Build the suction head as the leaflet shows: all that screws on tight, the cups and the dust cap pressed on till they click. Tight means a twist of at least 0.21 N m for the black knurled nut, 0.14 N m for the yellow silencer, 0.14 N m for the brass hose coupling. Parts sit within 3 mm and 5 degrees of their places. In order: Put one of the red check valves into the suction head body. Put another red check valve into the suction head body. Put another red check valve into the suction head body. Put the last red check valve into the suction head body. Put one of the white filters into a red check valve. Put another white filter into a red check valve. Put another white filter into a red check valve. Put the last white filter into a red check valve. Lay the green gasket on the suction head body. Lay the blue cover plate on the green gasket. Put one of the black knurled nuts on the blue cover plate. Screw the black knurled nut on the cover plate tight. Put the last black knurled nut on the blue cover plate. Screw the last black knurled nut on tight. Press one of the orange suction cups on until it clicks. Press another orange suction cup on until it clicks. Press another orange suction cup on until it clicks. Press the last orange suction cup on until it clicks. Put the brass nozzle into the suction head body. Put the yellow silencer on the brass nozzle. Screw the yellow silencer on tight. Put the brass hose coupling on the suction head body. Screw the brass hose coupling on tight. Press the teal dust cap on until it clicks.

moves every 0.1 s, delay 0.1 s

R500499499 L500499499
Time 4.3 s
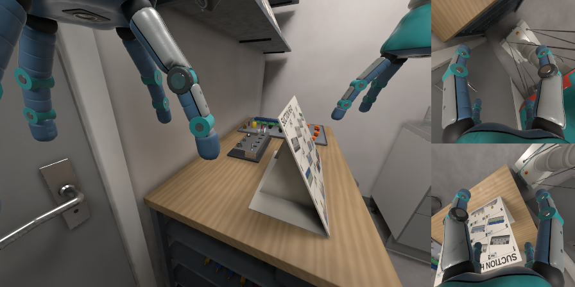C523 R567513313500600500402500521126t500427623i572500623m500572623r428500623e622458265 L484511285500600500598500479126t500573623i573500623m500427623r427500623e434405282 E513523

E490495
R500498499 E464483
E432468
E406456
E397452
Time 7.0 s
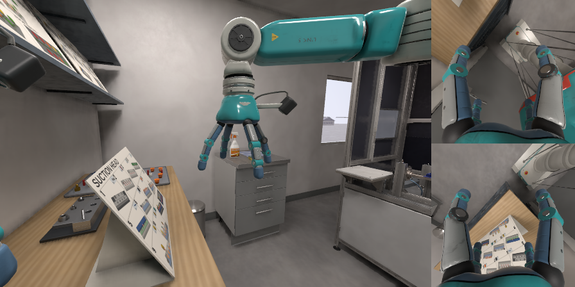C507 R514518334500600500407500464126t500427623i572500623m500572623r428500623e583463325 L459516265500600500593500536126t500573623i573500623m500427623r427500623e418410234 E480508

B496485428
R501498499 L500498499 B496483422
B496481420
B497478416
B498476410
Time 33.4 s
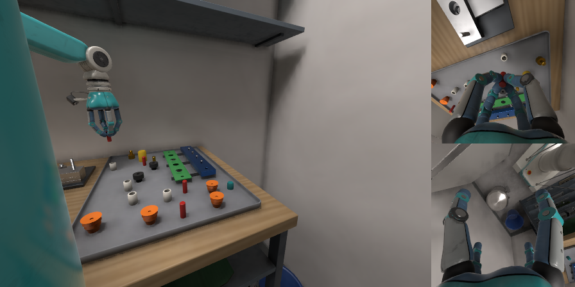C514 R603516257500600500435500576126t500427623i572500623m500572623r428500623e619466187 L415525383504600498423504564006t500511622i511500622m500491622r491500621e388455318 E550515

Li484501490m501513492r511501494
Li484501490m501513492r511501494
L500498500i484501491m501513493r511501494 B499500500
Li485501491m502512493r511501494 B491500501
Li484501491m502512493r511501494 B476500502
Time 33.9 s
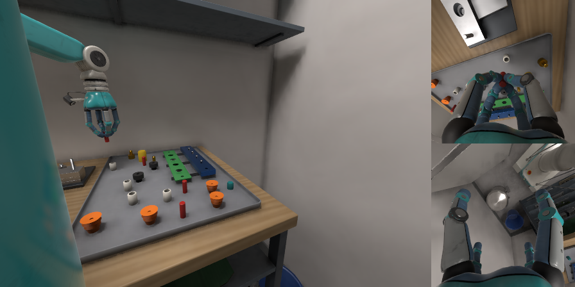C514 R603516257500600500435500576126t500427623i572500623m500572623r428500623e619466186 L415525382504600497423505564006t500511623i511500622m500491622r491500621e387455317 E550515

Li484501491m502512493r511501494 B463500504
Li484502491m502512493r511502495 B454500505
Li484502491m502512493r511502495 B451500507
Li484502490m502512493r511502494 B454500507
Li484502491m502512493r511502494 B464500506
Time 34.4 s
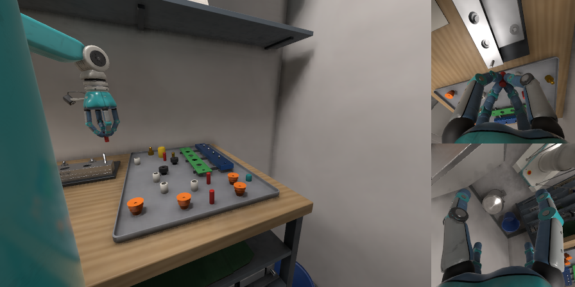C514 R603516257500600500435500576126t500427623i572500623m500572623r428500623e619466186 L415525382504600497423505564006t500511623i511500622m500491622r491500622e388455317 E550515

Li484502490m502512493r511502494 B479500505
Li484502491m502512493r510502494
Li484502490m502512493r510502494
Li484502490m502512493r510502494
Li484502490m503512493r510502494
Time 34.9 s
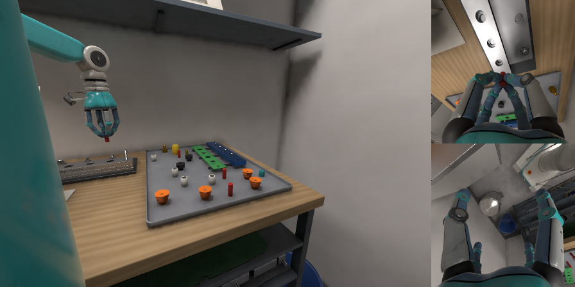C515 R603516257500600500435500576126t500427623i572500623m500572623r428500623e619466186 L415525382504600497423505564006t500511623i511500622m500491622r491500622e387455317 E550515

Li484502490m503512493r510502494
Li484502490m503512493r510502494
Lt501489494i484502491m503512494r510502495
Lt501489494i484502491m503512494r510502495
Lt501489493i484502490m503512493r510502495
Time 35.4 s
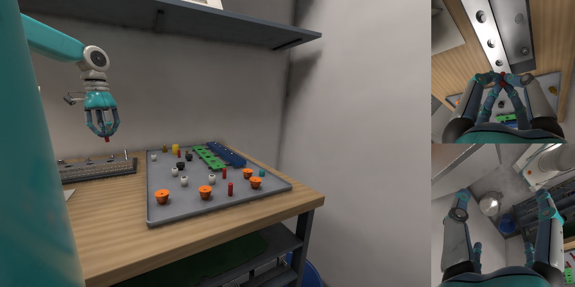C514 R603516257500600500435500576126t500427623i572500623m500572623r428500623e619466186 L415525382504600497423505564006t500511623i511500622m500491622r491500622e387455317 E550515

Lt501488493i483502489m503512493r510502494
R500499500 L501501498i483502490m503512493r510503495 B500500500
L501505494500499500500t501489494i484502491m503511494r510503495
L501510491499498499500t501489494i484502491m503511494r509503495
L501517491499497499500t501489494i484503490m503511493r510503495
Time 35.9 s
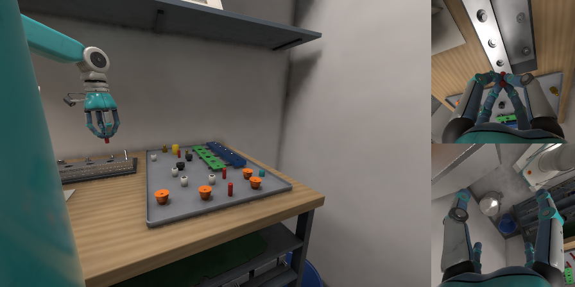C514 R603516257500600500435500576126t500427623i572500623m500572623r428500623e619466186 L415526381504600497423505564006t500511622i511500622m500491622r491500622e387455317 E550515

L501519494500497500500t501488493i483503489m503511493r509503494
L501514497500497500500t501488493i483503489m503511493r509503495
L500506499t501489494i484503491m503511494r509503495
L499501500t501489493i484503490m503511494r509503495
Lt501489493i484503490m503511494r509503495
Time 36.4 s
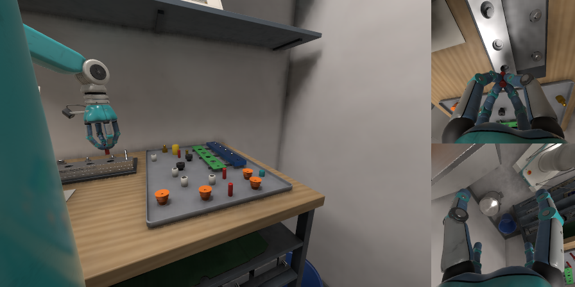C514 R603516257500600500435500576126t500427623i572500623m500572623r428500623e619466186 L416535378505600496420506560006t500511622i511500622m500491622r491500622e387455317 E550515

Lt501488493i484503490m503511494r509503495
Lt501489494i484503491m503511494r509503496
L500502500t501489494i484503491m503511494r509503496
L501507501t501489494i484503490m503511494r509503496
L502510502t501488493i483503489m503511494r509503495
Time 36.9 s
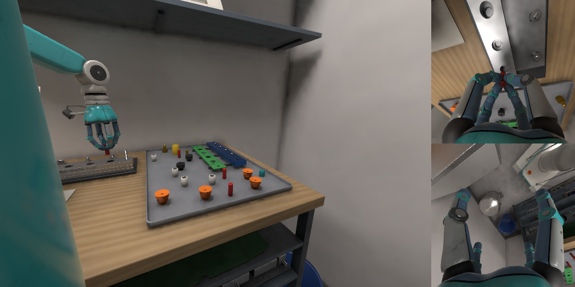C514 R603516257500600500435500576126t500427623i572500623m500572623r428500623e619466187 L416535379505600496420506560007t500511622i511500622m500491622r491500622e388455318 E550515

L501510501t501488493i483503490m504511494r509503495
L500510500t501488493i484503490m504510494r509503495
L500510499t501488493i484503490m504510494r509503495
L500510500t501488493i484503490m504510494r509503495
L499509500t501488493i484503490m504510494r508503495
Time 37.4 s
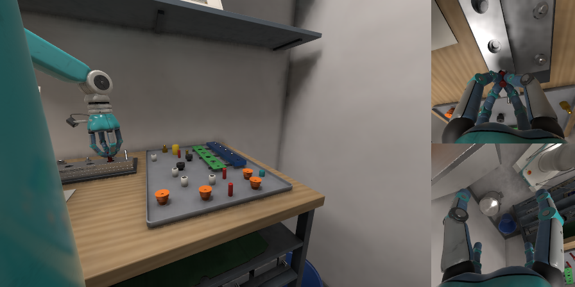C514 R603516257500600500435500576126t500427623i572500623m500572623r428500623e619466187 L417542379505600496420506560007t500511622i511500622m500491622r491500622e390455321 E550515

L499506500t501488493i484503490m504510494r508503495
Lt501488494i484503491m504510495r508503496
L500500499t501489494i484503490m504510495r508503496
Lt501489494i484503490m504510495r508504496
Lt501489494i484503491m504511495r509504496
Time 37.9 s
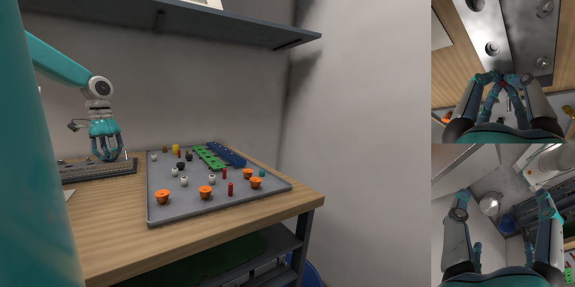C514 R603516257500600500435500576126t500427623i572500623m500572623r428500623e619466187 L416545379505600497420506560007t500511622i511500622m500491622r491500622e391455322 E550515

Lt500494497i491502496m502505498r504502498
L500499499t500499500i499500500m500500499r501500500
Lt500502500i501500500m500499500r498500500
L500498500t500503500i502500500m500497500r497500500
Lt500504500i503500499m500496500r496500500
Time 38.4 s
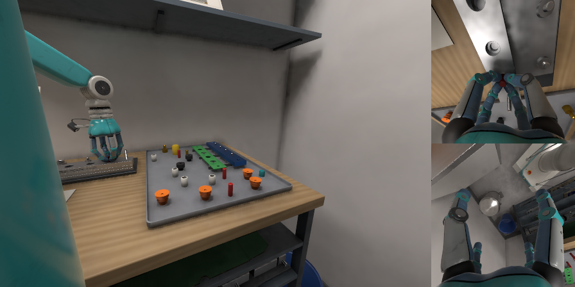C514 R603516257500600500435500576126t500427623i572500623m500572623r428500623e619466187 L416545379505600496420506560009t500512623i513500623m500489622r490500622e391455322 E550515

Lt500506500i506500499m500493500r493500500
Lt500506500i505500500r493500500
Lt500506501i504500501m500495501r494500501
Lt500503501
L499494499
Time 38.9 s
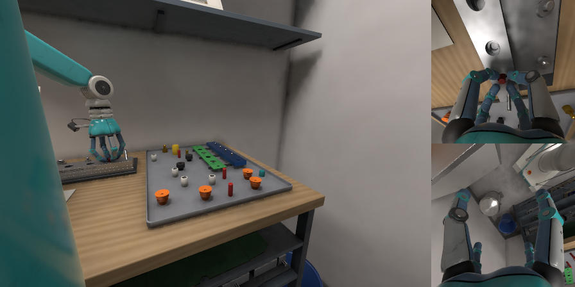C514 R603516257500600500435500576126t500427623i572500623m500572623r428500623e619466187 L416545379505600496420506560023t500519622i518500622m500482623r482500622e391455322 E550515

L499486499m500499500
L500475500500498500500
L503464502500495500500t500499500e494501491
L509462506500493501500e498501497
L516468511500492501500
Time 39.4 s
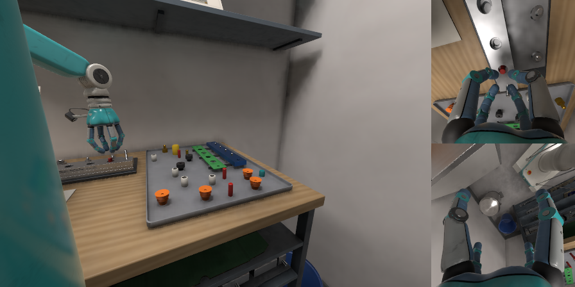C514 R603516257500600500435500576126t500427623i572500623m500572623r428500623e619466187 L417535380505600497418506557026t500520623i519500623m500481623r481500623e388455319 E550515

L524479517500492501500
L533490523500491501500
L540497527500491501500t500502500i503500500m500497500r498500500
L543499530500490501500
L544499530500490501500t500504500i504500500m500496500r496500500
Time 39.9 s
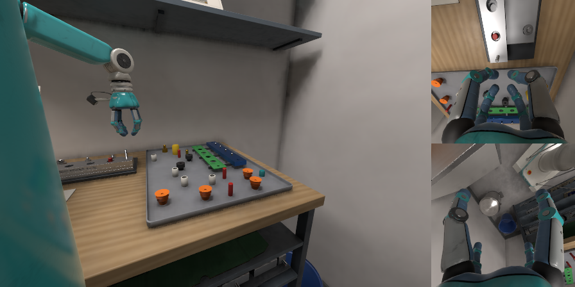C514 R603516257500600500435500576126t500427623i572500623m500572623r428500623e619466186 L432525390503600497410504543026t500520623i520500623m500480623r480500623e397454330 E550515

L543499530501490500500
L542502530501490500500
L542508529501490501500e547504527
L537518525501490501500e546506523
L529527520501490501500e539512517
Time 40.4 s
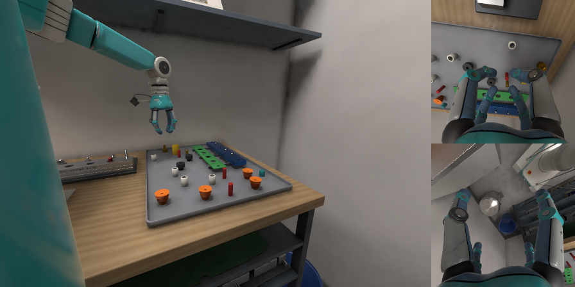C514 R603516257500600500435500576126t500427623i572500623m500572623r428500623e619466186 L456528408501600498403502525034t500524623i523500623m500476623r477500623e420455347 E550515

L517529512501492501500
L507522506501495500500
L502512501501497500500
L500504499
hold
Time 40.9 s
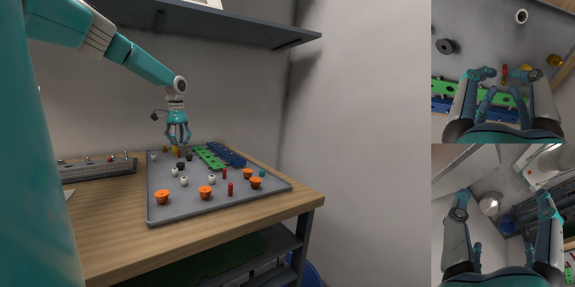C514 R603516257500600500435500576126t500427623i572500623m500572623r428500623e619466186 L465541414500600500401500512034t500524623i523500623m500476623r476500623e434461353 E550515

hold
hold
L499504500t500495500i495500500m500505500r505500500
L499511501
L499515502t500498499i498500499m500502499r502500499
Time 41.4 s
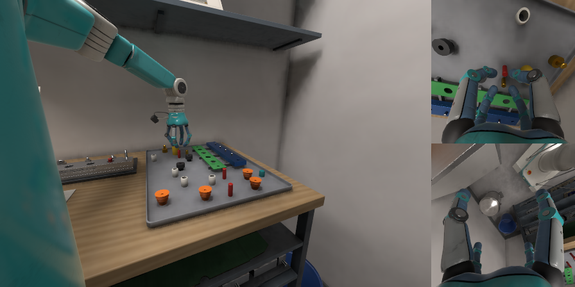C514 R603516257500600500435500576126t500427623i572500623m500572623r428500623e619466187 L465543414500600500401500512030t500521623i522500623m500478623r478500623e434462354 E550515

L499514501t500494498i492500497m500508497r508500497
L499511500t500497499i497500499m500503499r503500499
L499508500t500494498i493500497m500507497r508500497
L500504500t500498501i499500502m500501502r501500502
Lr501500502
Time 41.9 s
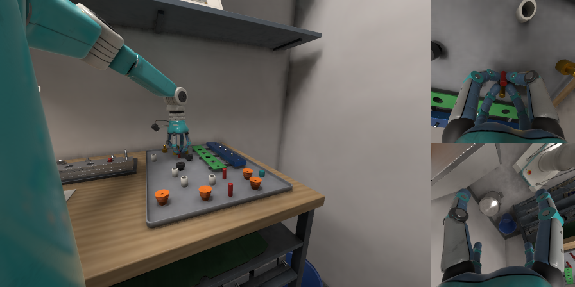C514 R603516257500600500435500576126t500427623i572500623m500572623r428500623e619466186 L464550415500600500401500512016t500515621i514500621m500485621r486500621e436466355 E550515

Lt500499502i500500502m500500502r501500502
Lt500497501i496500501m500504501r504500501
Lt500495500i495500500m500505500r505500500
L499497499t500495500i495500500m500505500r505500500
L499493499t500496498i495500497m500505497r506500497
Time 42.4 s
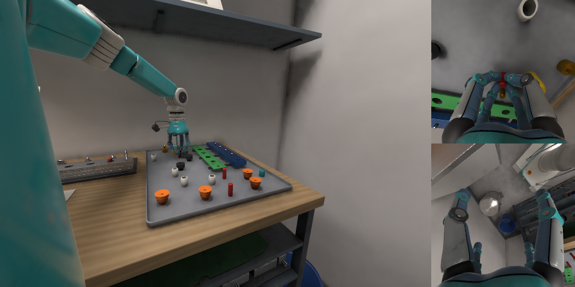C514 R603516257500600500435500576126t500427623i572500623m500572623r428500623e619466186 L465550415500600500401500512010t500511623i512500624m500488624r488500624e436467355 E550515

L499488499t500493496i489500494m500511494r511500494
L499479500t500490493i484500490m500516490r516500490
L499472500t500490494
L499474499
L499482499
